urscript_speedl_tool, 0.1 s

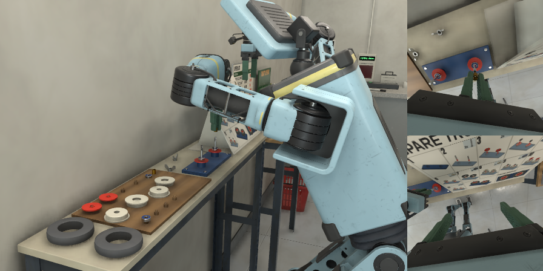R 182 136 1534, 0 100 0, 38 0 93, 110. L 52 307 1366, 0 100 1, 79 0 61, 11. Base. Camera 421, 1 24 97, 100 -2 0

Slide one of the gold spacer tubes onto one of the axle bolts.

speedl(in_tool([0.000, 0.000, 0.000, 0.00, 0.00, 0.00]), a=5) # right
rq_move(0) # right
speedl(in_tool([0.000, 0.001, 0.040, 0.00, 0.00, 0.00]), a=5) # left
rq_move(255) # left
set_base([0.000, 0.000, 0.00])
